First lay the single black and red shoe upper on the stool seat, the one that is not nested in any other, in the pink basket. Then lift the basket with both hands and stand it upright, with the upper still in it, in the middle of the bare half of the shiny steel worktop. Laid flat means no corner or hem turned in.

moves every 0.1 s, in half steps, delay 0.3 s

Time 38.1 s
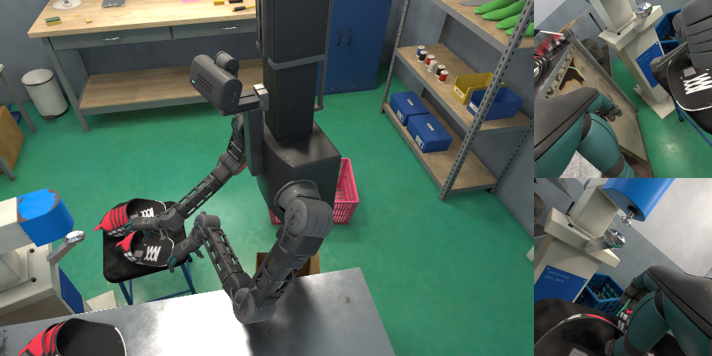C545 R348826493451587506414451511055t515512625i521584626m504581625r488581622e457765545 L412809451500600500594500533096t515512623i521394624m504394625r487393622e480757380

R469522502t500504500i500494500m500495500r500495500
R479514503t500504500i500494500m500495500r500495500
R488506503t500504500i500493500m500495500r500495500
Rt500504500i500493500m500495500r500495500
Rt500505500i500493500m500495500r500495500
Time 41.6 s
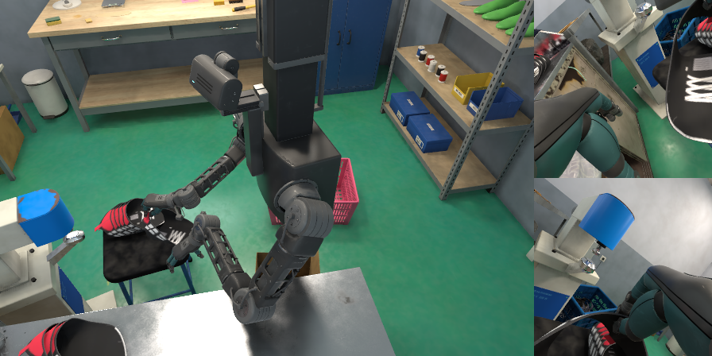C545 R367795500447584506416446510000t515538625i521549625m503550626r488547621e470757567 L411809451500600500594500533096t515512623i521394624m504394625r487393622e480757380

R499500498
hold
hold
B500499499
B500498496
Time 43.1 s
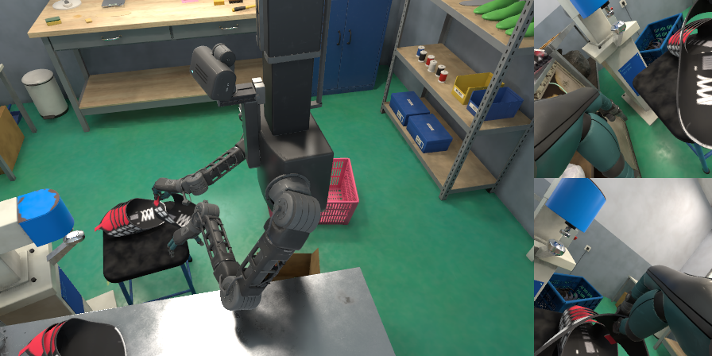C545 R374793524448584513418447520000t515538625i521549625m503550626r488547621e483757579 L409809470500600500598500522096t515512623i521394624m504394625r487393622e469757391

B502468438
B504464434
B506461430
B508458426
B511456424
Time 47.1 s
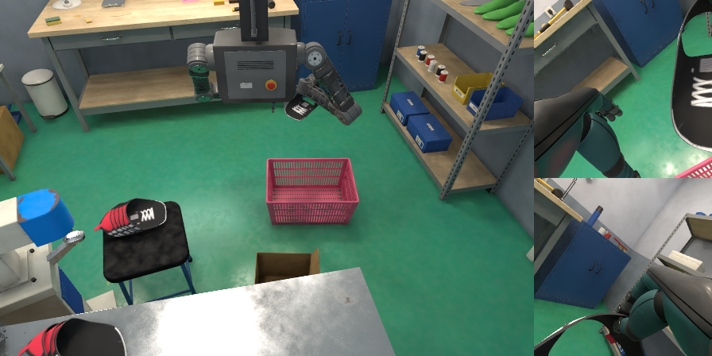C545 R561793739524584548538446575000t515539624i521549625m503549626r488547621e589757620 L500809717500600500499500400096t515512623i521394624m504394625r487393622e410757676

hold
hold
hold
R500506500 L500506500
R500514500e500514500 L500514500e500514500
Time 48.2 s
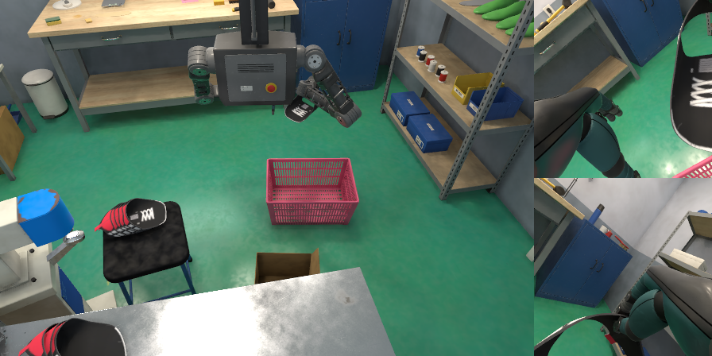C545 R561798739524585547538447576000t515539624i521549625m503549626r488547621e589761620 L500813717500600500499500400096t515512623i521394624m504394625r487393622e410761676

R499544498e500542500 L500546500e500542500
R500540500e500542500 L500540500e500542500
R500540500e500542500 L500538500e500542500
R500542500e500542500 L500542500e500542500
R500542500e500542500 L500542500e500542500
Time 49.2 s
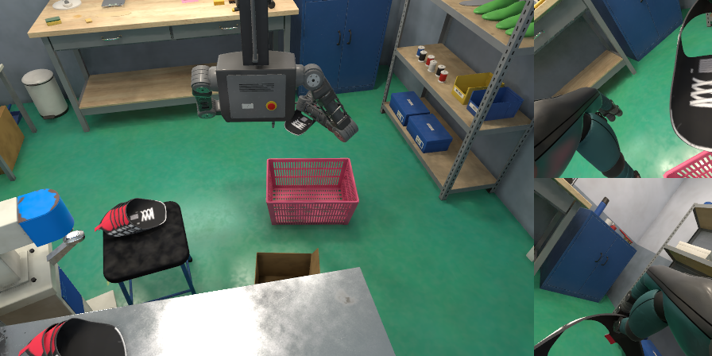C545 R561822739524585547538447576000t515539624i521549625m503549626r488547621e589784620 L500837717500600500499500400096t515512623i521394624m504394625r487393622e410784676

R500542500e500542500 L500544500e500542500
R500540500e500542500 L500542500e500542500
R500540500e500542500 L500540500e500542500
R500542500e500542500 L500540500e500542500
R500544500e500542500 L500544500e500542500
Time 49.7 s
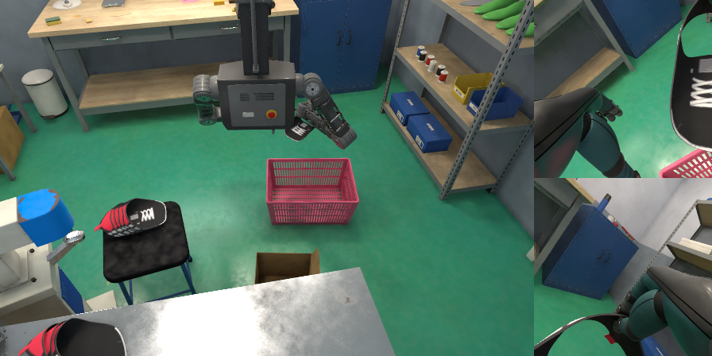C545 R561833739524585547538447576000t515539624i521549625m503549626r488547621e589795620 L500849717500600500499500400096t515512623i521394624m504394625r487393622e410795676

R500540500e500542500 L500542500e500542500
R500540500e500542500 L500540500e500542500
R500540500e500542500 L500540500e500542500
R500542500e500542500 L500540500e501542502
R500542500e500542500 L500542500e501542502
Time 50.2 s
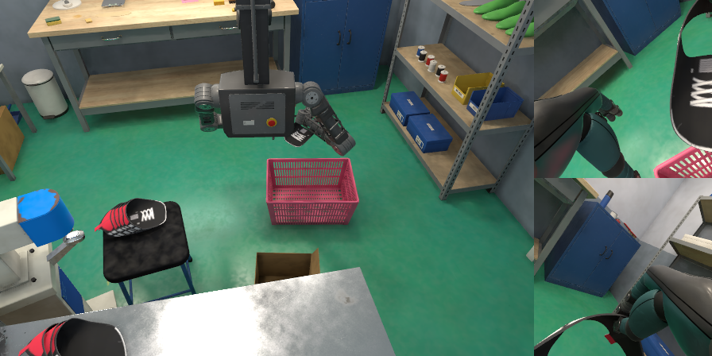C545 R561844739524585547538447576000t515539624i521549625m503549626r488547621e589806620 L500860717500600500499500400096t515512623i521394624m504394625r487393622e410807676

R500542500e500542500 L500542500e500542500
R500542500e500542500 L500544500e500542500
R500542500e500542500 L500542500e500542500
R500540500e500542500 L500542500e500542500
R500538500e501542502 L500538500e500542500
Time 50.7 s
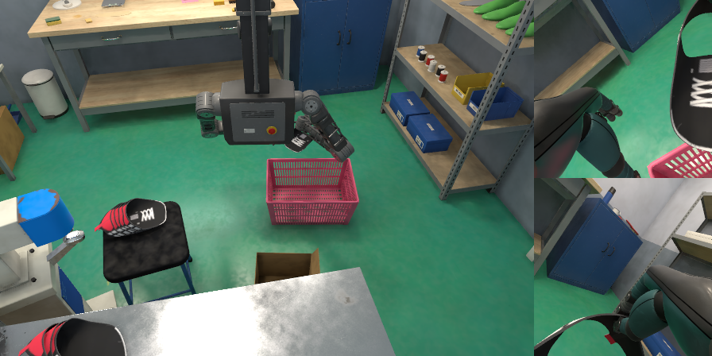C545 R561856739524585547538447576000t515539624i521549625m503549626r488547621e589818620 L500871717500600500499500400096t515512623i521394624m504394625r487393622e410818676

R500534500e503540501 L500534500e499540503
R500526500e503536501 L500526500e499536503
R500518500e501524502 L501518502e499524503
R500510500e500512500 L501510502e500512500
hold
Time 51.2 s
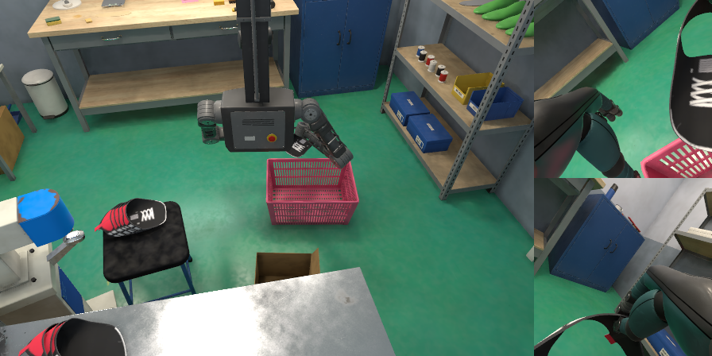C545 R561866739524585547538447576000t515539624i521549625m503549626r488547621e589829620 L500882717500600500499500400096t515512623i521394624m504394625r487393622e410829676

hold
hold
R496504489498492501500 L499502494501506502500t500489501i500511501m500512500r500512500
R492506475497482499500 L496500486501512502500
R488508460497472499500 L495500480502518503500t500486501i500513500m500512500r500511500
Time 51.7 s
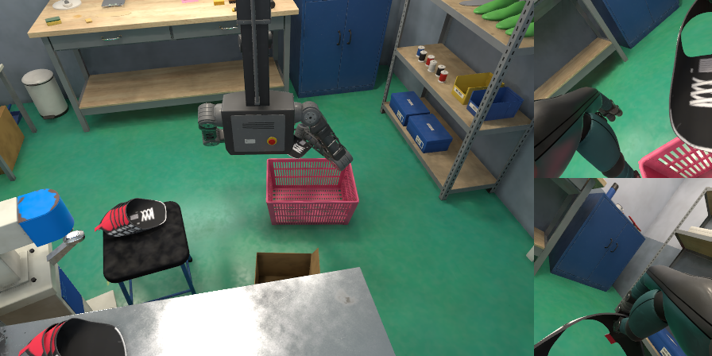C545 R561868739524585547538447576000t515539624i521549625m503549626r488547621e589832620 L500884717500600500499500400096t515512623i521394624m504394625r487393622e410833676

R486512453497466499500 L493500476503522505500t500488500i500511500m500512500r500512500
R484512449496464498500e559438474 L492500475503524505500t500488500i500512500m500512500r500512500
R482510450496462498500e559434482 L490500476503524505500t500495500i500503500m500501500r500507500
R482510450497462499500e552434486 L491500477503524505500t501481498i500511499m500505499r500504500
R482510450497462499500 L491500477503524505500t500495500i500504500m500502500r500502500
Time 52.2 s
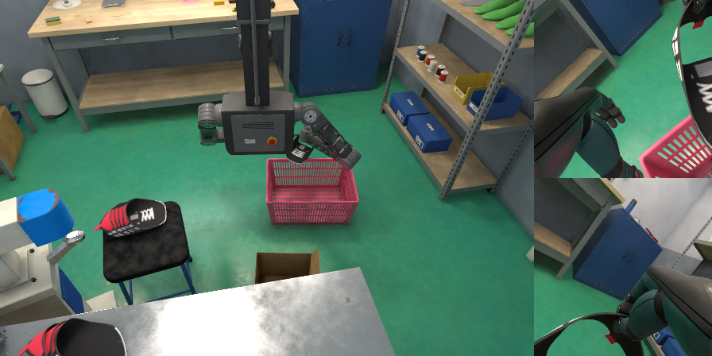C545 R558871730514586550520448583000t515540624i521549625m503549626r488547621e598824615 L499884713497600502485502401068t515494625i521412625m504412625r488411622e406832676

R482512450495464499500 L492498475503524505500t501480497i500513499m500510499
R482512450495464499500m503485491 L492500475503524505500t499507500i500497500m500502500
R482510450497462499500 L492498475503524505500e477486509
R482510450497462499500 L490500476503524505500t499512501
R483512452495462499500t507543474i496472484 L493500476503524505500
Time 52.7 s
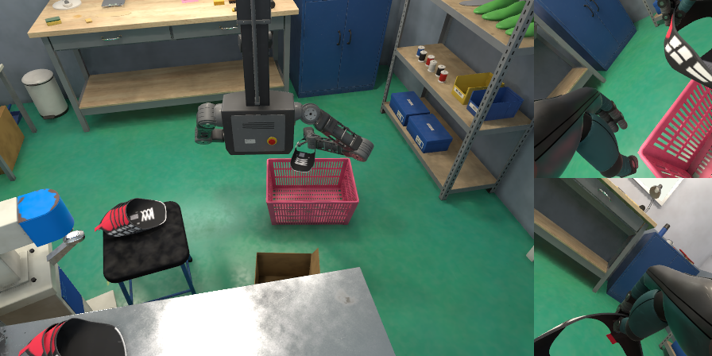C545 R552873717498587549490451587000t515540624i521549625m503549626r488547621e611807611 L496883706493600506463503407039t516476623i521425625m504420625r488417622e400830677

R483512452495462499500e509470488 L492500475503524505500
R482510455497464499500e496488470 L491498477502522503500
R482510457497468499500e458526425 L492498479502522503500
R486516460495470499500e415560388 L492500479502520503500
R487516459496472498500 L491500477502518503500
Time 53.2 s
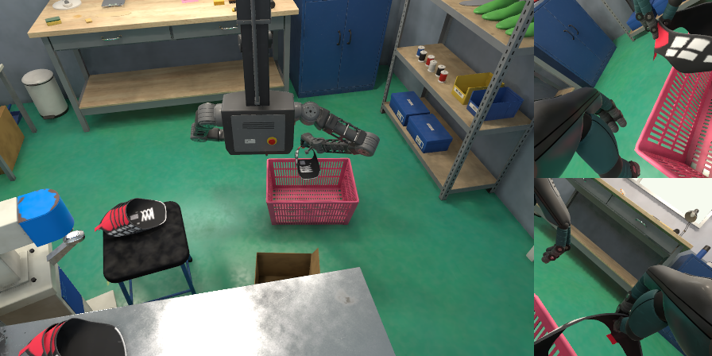C545 R547876703483589543459454579000t515540624i522549625m502549626r488547621e616796608 L494883700490599512443504418054t515488624i521419625m504419625r488417622e394826678

R488518460496474498500 L491502480502516503500
R487518461497470499500 L494498482505518504500
R488524460497466499500 L496498481505522504500
R485532455496464498500 L494500478503524505500
R480540451495462499500 L489500474503524505500
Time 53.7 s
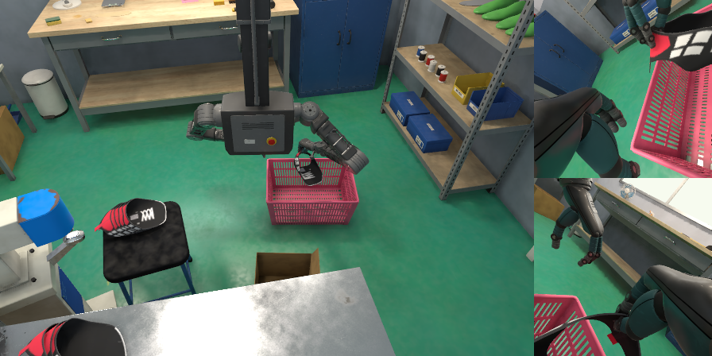C545 R542880692474590535439457567000t514541624i522549625m502549626r488547621e600806587 L491883694490598516429504429054t515488624i521419625m504419625r488417622e390824679

R479552449495462499500 L489498474503524505500e487482510
R481562453496462498500 L490498476503524505500e488482512
R484578458496466498500 L493498476503524505500
R486592464496470498500e480548533 L493500476503524505500
R488600472497476499500e467556531 L490500476503524505500
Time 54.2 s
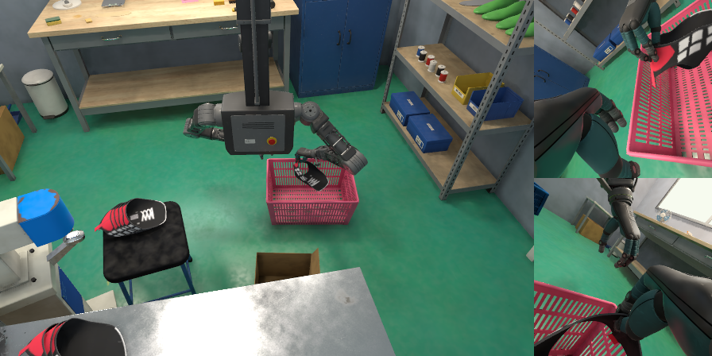C545 R537891679465591521420459544000t514541624i522549625m502549626r488547621e598809589 L489882688489597522415503447054t515488624i521419625m504419625r488417622e386820680

R491604480497484499500e459558533 L487500475503524505500
R496608489 L489500474503524505500
R501608497 L492498475503524505500
R503608501 L493500476503524505500
R503608501 L492500475503524505500
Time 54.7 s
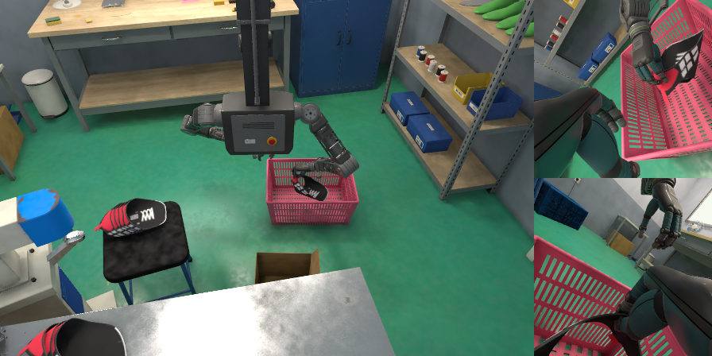C545 R534917671462592512412460526000t514541624i522549625m502549626r488547621e592822597 L487882682490596527406500467054t515488624i521419625m504419625r488417622e383817682

R500608500 L491498477503524505500
R500606500 L488498477501524506500
R500590500 L491498480502520503500
R502568499 L494500482502516503500
R505550497 L496500486502514503500
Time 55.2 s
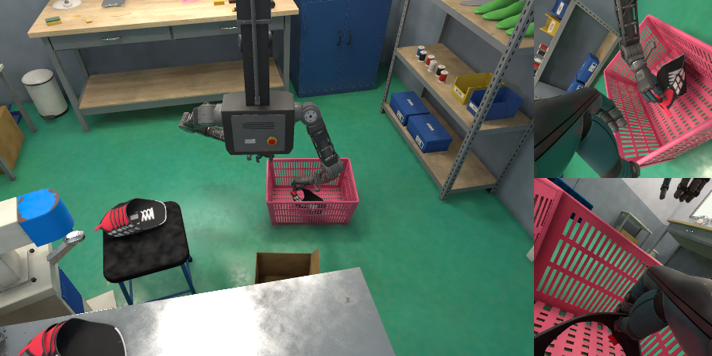C545 R534946671462592512412460526000t514541624i522549625m502550626r488547621e577837611 L485882675493594532401496489054t515488624i521419625m504419625r488417622e381813684

R505536497 L498500489501510502500e503488512
R501520497 Le502492508
R500508500
hold
R502502496499498498500 L501500497
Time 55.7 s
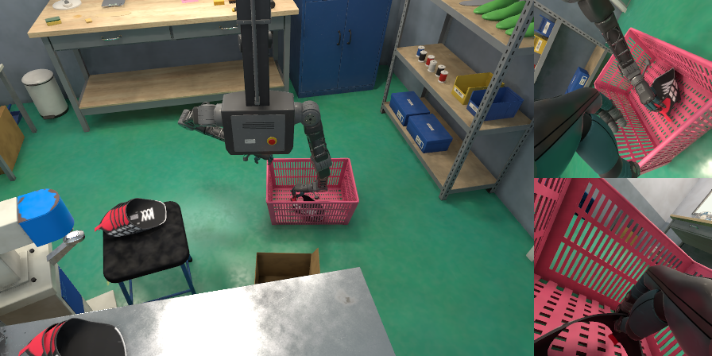C545 R534960671462592512412460526000t514541624i522549625m502550626r488547621e565844631 L483882672494594535400493502054t515488624i521419625m504419625r488417622e380810686

hold
hold
hold
Rt506535481i497479489m503489494r499504501 L501504502
Rt503509495i499501498m501507499r499513502 L503508501
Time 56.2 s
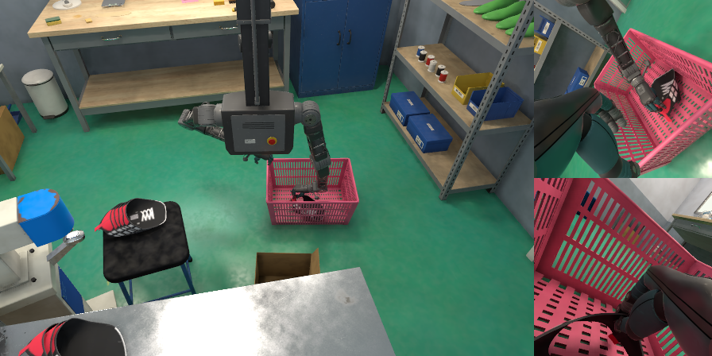C545 R534961670463592511412461525000t514541624i522549625m502550626r488547621e564844633 L483882671494594534400493502054t515488624i521419625m504419625r488417622e380810686

R500500500t500479501i500525501m500525500r498528502 L506512499500502500500
Rt498470501i500530500m498531501r499527500 L506516499
Rt499467500i499529499m499524499r501517499 L506516499
R502498499t500484499i499513498r502511498 L504516500
R511490496497500495500t500496499i499503499m500502499 L505516501
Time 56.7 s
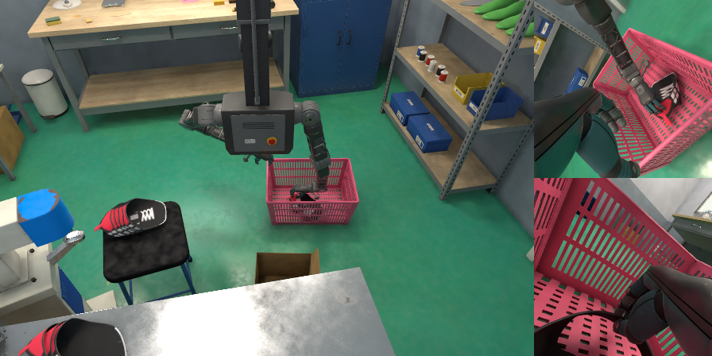C545 R534961670463592511411461525016t515533624i522563626m504565626r486567624e564844633 L484883671495594535400493502054t515488624i521419625m504419625r488417622e381811686

R524480493497500490500t500502500 L507516500
R541462487497500483500 L510514497
R555450486497498479500e568464411 L508514498
R557436487498496480500e573454422 L506514499
R558424496501496483500e576444436 L504516500
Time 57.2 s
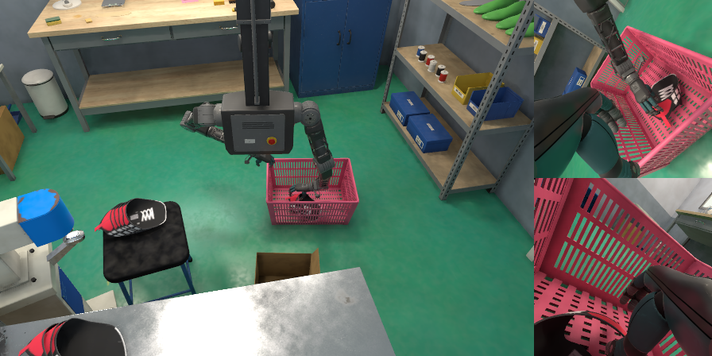C545 R537958670467594509410466526056t515511624i521582625m504582625r488582621e568843626 L486888672494594535400493502054t515488624i521419625m504419625r488417622e383813686

R558416500505496485500 L505516501
R558412500506494487500 L507516500
R560412499506492487500 L507516500
R560412499506492487500 L506516499
R560414499506492487500 L506516499
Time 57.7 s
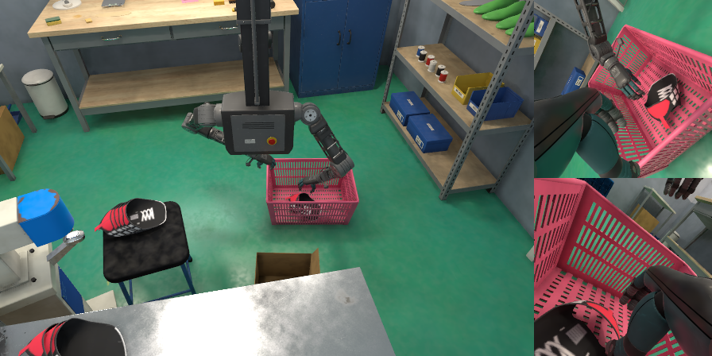C545 R554939667484598509404483523055t515512624i521582625m504582625r488582621e588829606 L487892671495594535400493502054t515488624i521419625m504419625r488417622e385815685

R566420501507492489500e552422481 L505516501
R575430502510492489500e538430482 L505516501
R585442503512492488500e527442482 L506516499
R595454504513490487500 L506516499
R602466503514490489500 L506516499
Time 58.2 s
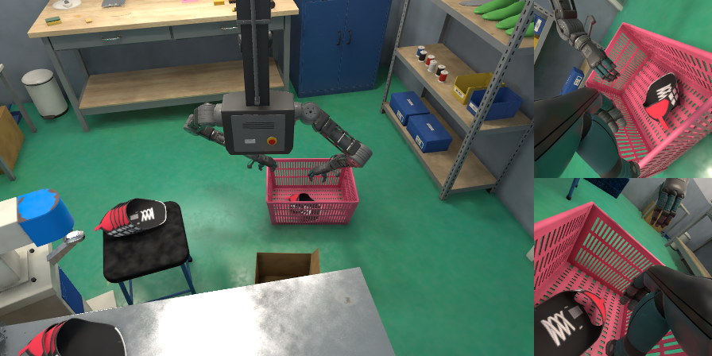C545 R571917667496599514401494515055t515512624i521582625m504582625r488582621e606808600 L489896671495594535400493502054t515488624i521419625m504419625r488417622e387818684

R604472503515490491500 L505516501
R604476503514492489500 L506516499
R604480503513492490500 L506516499
R604486503511492491500 L506516499
R597496503508494493500 L505516501
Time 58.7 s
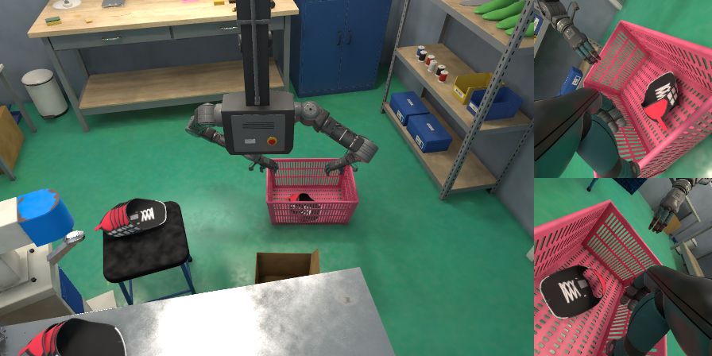C545 R598906668504596527400502506055t515512624i521582625m504582625r488582621e611796595 L491901671494594535400493502054t515488624i521419625m504419625r488417622e389820683

R582506501 L504514502e510502506
R563510500 L503508501e510500506
R542510501 L503506501e505502501
R528508500 L502504499498500501500e503502498
hold
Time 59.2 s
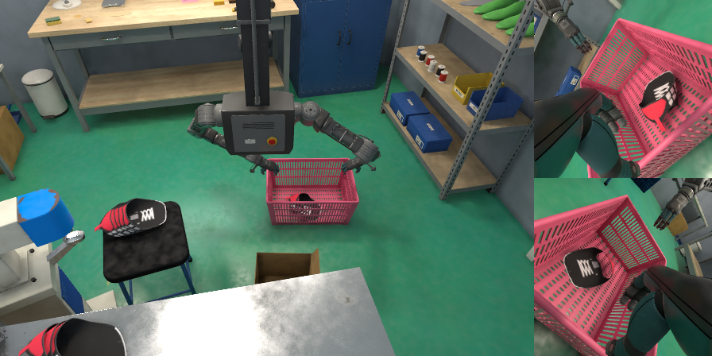C545 R623904668508594533400508501055t515512624i521582625m504582625r488582621e611797597 L492905671495594535400493502054t515488624i521419625m504419625r488417622e392822683

hold
hold
hold
R501500502
R501502502t500505500i500495500m500495500r500495500 L500502500t500494500i500505500m500504500r500505500
